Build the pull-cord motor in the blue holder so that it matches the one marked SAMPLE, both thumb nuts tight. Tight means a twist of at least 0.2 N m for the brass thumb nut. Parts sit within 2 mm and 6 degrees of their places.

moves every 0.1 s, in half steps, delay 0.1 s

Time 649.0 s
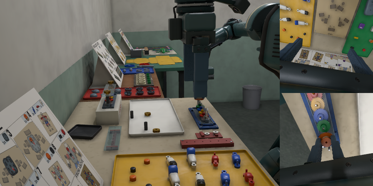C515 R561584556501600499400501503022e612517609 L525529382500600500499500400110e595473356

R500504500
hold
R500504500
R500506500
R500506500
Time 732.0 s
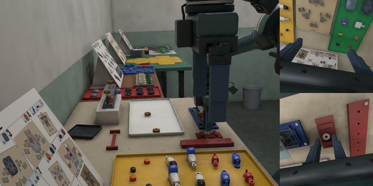C515 R557595495501600501502501400027e583539567 L524529354500600500499500400110e595473327

R500512500
R500512500
R500512500
R500510500
R500508500
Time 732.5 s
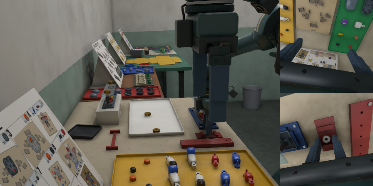C515 R557599496501600501502501400027e583540567 L524529354500600500499500400110e595473327

R498506499
R498504499
R500504500
R500504500
hold
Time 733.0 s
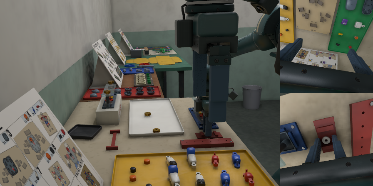C515 R557600495501600501502501400027e583541566 L524529354500600500499500400110e595473327

hold
R502502501
hold
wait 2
R500500500500500500472
R498498499
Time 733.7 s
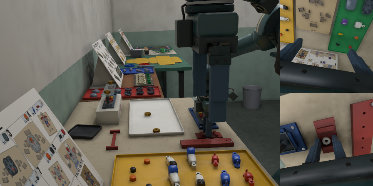C515 R557601495501600501502501400027e584541566 L524529354500600500499500400110e595473327

hold
hold
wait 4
R500492500
R500482500
R500468500
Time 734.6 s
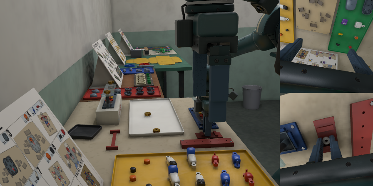C515 R557600495501600501502501400017e583541566 L524529354500600500499500400110e595473327

R500458500
R502448501
R502440501
R501438503
R503440508
